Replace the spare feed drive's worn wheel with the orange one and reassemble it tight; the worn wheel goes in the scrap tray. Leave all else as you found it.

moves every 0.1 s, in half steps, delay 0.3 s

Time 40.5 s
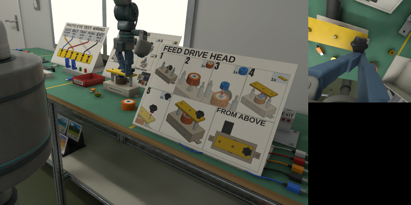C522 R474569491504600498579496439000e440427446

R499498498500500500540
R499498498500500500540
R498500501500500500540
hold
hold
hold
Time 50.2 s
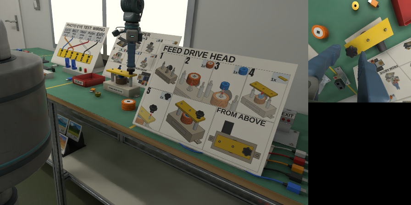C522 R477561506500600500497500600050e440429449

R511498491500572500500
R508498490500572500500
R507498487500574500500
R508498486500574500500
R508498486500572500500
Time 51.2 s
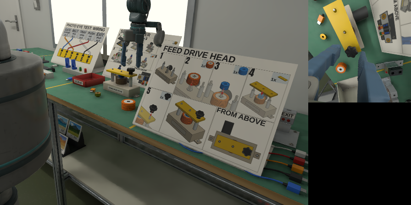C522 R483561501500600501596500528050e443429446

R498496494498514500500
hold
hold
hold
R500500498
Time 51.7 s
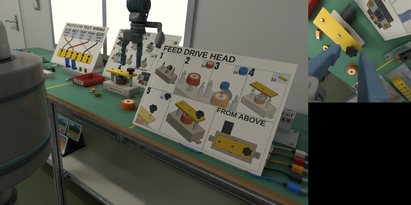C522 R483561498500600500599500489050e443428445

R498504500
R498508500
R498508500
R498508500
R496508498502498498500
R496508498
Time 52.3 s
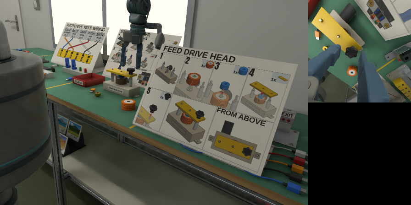C522 R483562499500600500599500489050e444429445

R496508498
R496510498500500500497
R496510498
R494510499
R494508499500500500495
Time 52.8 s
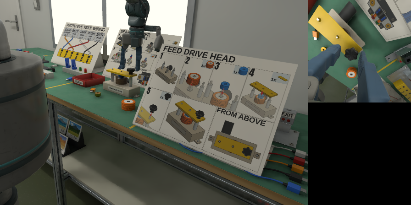C522 R483565499501600501599499489050e444430446

R492504499
hold
R496498498
hold
hold
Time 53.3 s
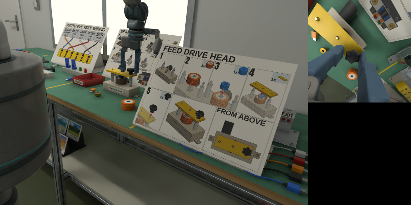C522 R482568499501600500599500489042e444431448

R496498498500500500491
hold
hold
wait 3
R496498498500500500492
hold
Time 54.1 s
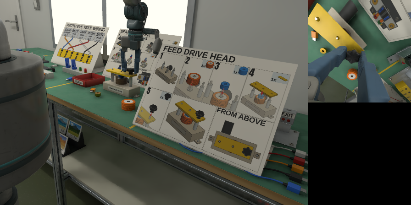C522 R482568499501600500599499489035e444431448

hold
R496498498500500502504
hold
hold
hold
hold
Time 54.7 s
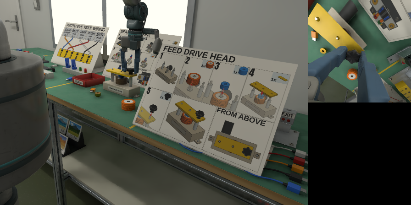C522 R482568499501600500599499489034e444431448

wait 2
R496498500500494500500
R496498502500484500500
R498498502500476500500
R498498504500468500500
R498498504500458500500
R498498506500452500500
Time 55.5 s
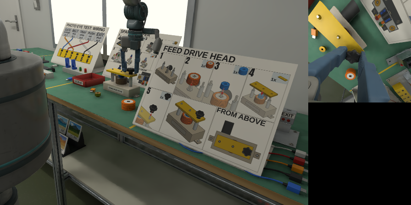C522 R482568499501600500600499497034e444431448

R497498506500450500500
R497498505500448500500
R496498505498448499500
R496498505498450499500
R495498504500450500500
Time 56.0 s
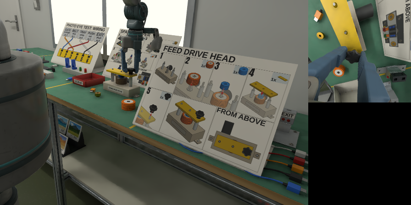C522 R481568501501600501593499538034e444432448

R494498505500448500500
R495498503500448500500
R493498501500450500500
R493498500500450500500
R493500500498448501500
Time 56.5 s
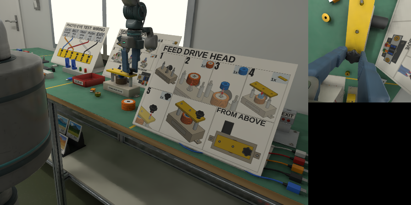C522 R480568503501600500564499577034e443432449

R493500499498448501500
R491498499500448500500
R491498498498448501500
R491498497498450500500
R492498497498450500500
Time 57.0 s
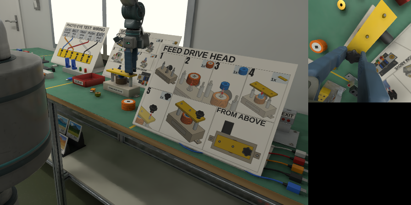C522 R478568504501600500526499597034e442432450

R492498498498450500500
R492496497498448500500
R493496496498448500500
R496498494498450499500
R494498493498450499500
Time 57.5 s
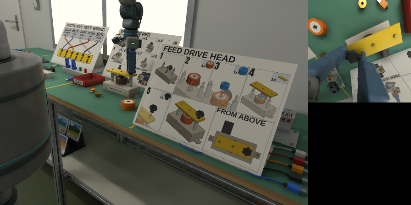C522 R476568504501600501473499596034e441432450

R495498493498448499500
R495498494498448499500
R494498492498448499500
R495498491499448499500
R495498491499448498500
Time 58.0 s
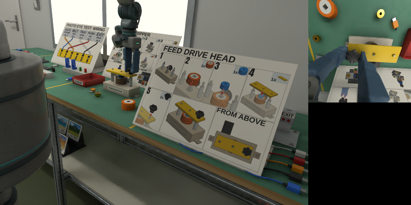C522 R474567503500600501431499573034e440431450

R496498490499450498500
R497496490499450498500
R498496490499448498500
R499496490499448498500
R501496492498450498500
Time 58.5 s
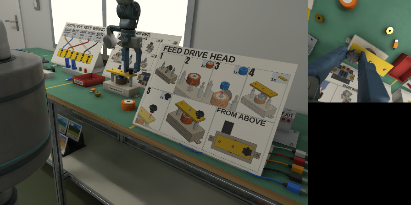C522 R473567501500600501405499532034e440430449

R501496492498450498500
R502496490500448498500
R503496492500448498500
R504496493500450498500
R504496493501450498500
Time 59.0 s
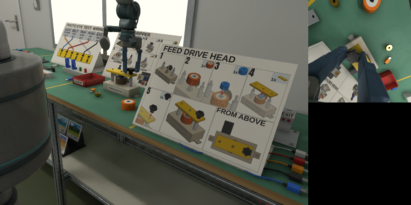C522 R473567499499600500401500489034e440429448

R505496493501450498500
R506496494501450498500
R506496494501448498500
R507496495500448497500
R507496496500450497500
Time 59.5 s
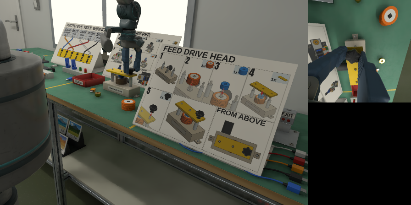C522 R474567497499600500420500440034e440428447

R507494496502450499500
R508494497502448499500
R508494498501448497500
R508494499501450497500
R508494500501450498500
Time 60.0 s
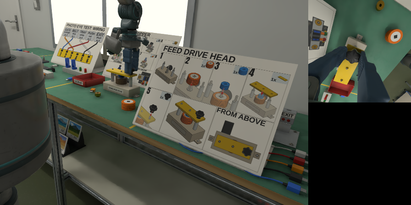C522 R475567496500600500457500410034e441428447

R508494500502450498500
R508496501502450498500
R508496502502450498500
R508496501502456498500
R506496499502464498500
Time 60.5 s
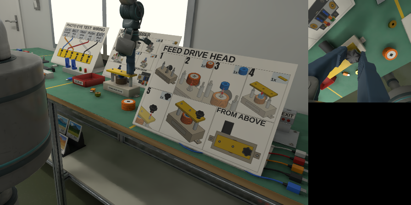C522 R477567495500600500504500400034e442429446

R504496499501474498500
R503496499500482500500
R501496498500490500500
hold
hold
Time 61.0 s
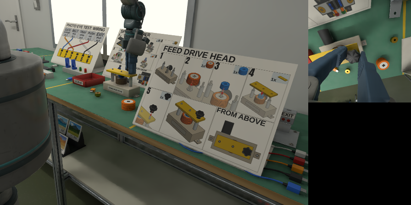C522 R479567495500600500536500407034e443429446

R501494498
hold
R501492498
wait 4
R499498497500500500500
hold
hold
hold
R499498497500500500515
R499498497500500500508
hold
hold
hold
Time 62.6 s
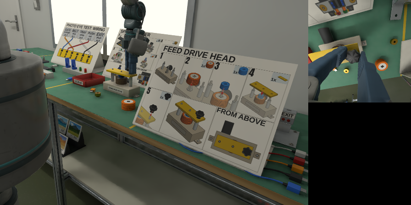C522 R479567496500600500541500409034e443429446

hold
R499496497500500500508
R502494495
R503494493503502499500
R503496493
R501496494500504500500
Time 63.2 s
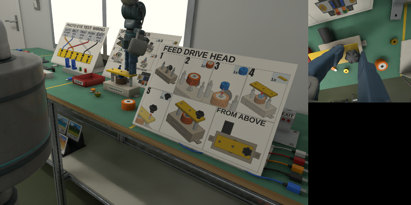C522 R479567495500600500541500409043e443429446

R500496496500512500500
R495496496500524500500
R491496496500538500500
R489496496500550500500
R486498497500562500500
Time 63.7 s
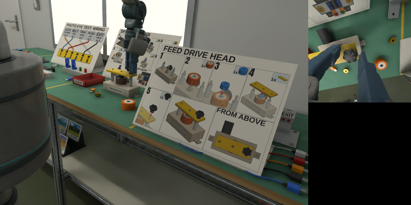C522 R480567494500600500537500407051e443428445

R484498500500570500500
R484498502500572500500
R484498502500572502500
R486500504501572502500
R487500505502572499500
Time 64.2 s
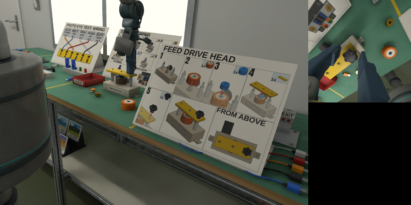C522 R477567494501600500487500401051e442427445

R488500507502574499500
R489498509501574502500
R490496510501572501500
R492496511500572500500
R493496514500572500500
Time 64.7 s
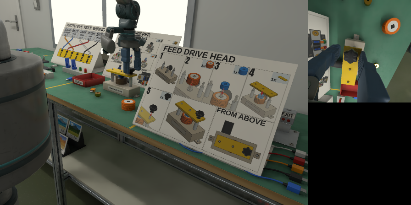C522 R474567495501600500432501426051e440427446

R495498515500574500500
R497498514502574500500
R499496514502572500500
R503496512502572502500
R506496511500572502500
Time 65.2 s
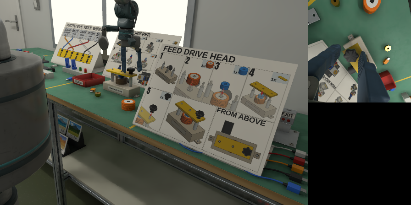C522 R472567499501600500401501486051e439428448

R509498512500572500500
R508498511500572500500
R507498507500574500500
R510496507501574499500
R511496506501572498500
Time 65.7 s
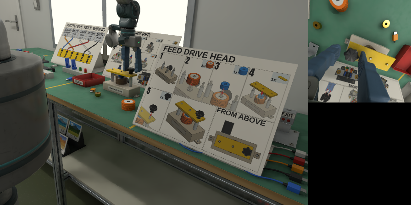C522 R473567503500600500419500558051e439430450

R513496505502572501500
R514496504502572501500
R515498500500572500500
R515498496500574500500
R516498494500574500500
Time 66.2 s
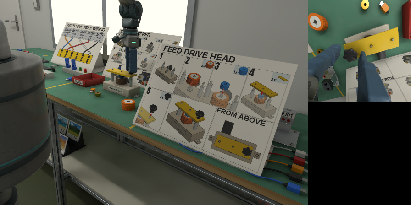C522 R476567506500600500474500597051e440432451

R513498494500572500500
R512498492500572500500
R511498491500572500500
R509498487502572499500
R508498485502572499500
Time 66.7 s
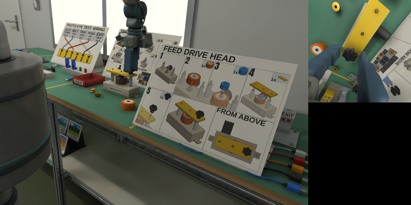C522 R480567505500600500542500591051e443433450

R509498484500574500500
R506498484500574500500
R502498486500568500500
R500498487500558500500
R498498489500548500500
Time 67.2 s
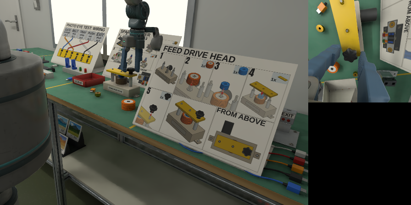C522 R483567502500600501590500544051e444433448

R499496492500536500500
R498496494500524500500
hold
hold
R496498496498498500496
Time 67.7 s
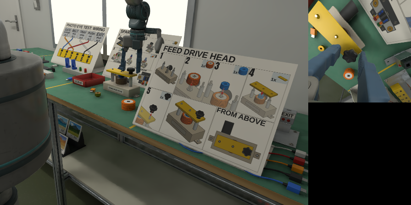C522 R483567499500600501600500494051e445431447

R494500497496498500490
R492500497
R492498499
hold
hold
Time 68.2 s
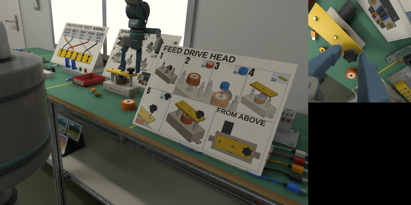C522 R483567499500600499599500490041e445432447

R500498498500500500493
hold
R502498498502500500493
hold
R502498498500500500493
